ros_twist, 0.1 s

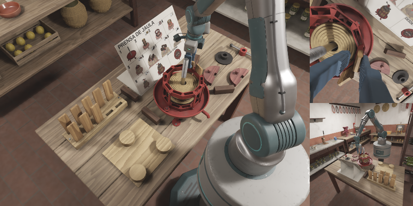R 451 -277 222, 0 0 -100, 26 -97 0, 26. Base. Camera 98 430 1029, 35 -43 -83, -79 -62 -1

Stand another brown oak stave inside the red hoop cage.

twist: {linear: {x: 0.024, y: -0.001, z: 0.113}, angular: {x: 0.00, y: 0.00, z: 0.00}}
gripper: {position: 0.026}
cmd_vel: {linear: {x: 0.000, y: 0.000}, angular: {z: 0.00}}
